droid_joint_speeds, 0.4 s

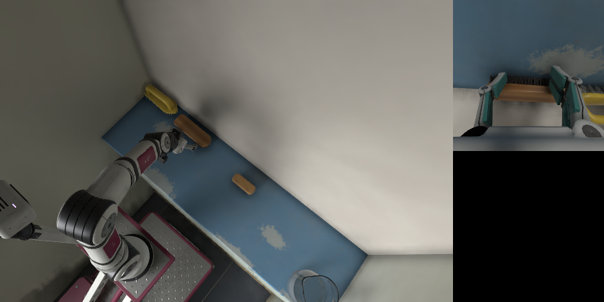R joints 1 9 20 128 -27 18 35, 699 126 27, 46 6 -89, -12 99 0, 80. Torso joints 455. Camera 461 -261 1151, 26 20 -95, 64 -77 1

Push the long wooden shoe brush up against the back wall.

[-0.03, 0.10, -0.08, -0.11, -0.10, -0.04, 0.05, 0.33, 0.000]
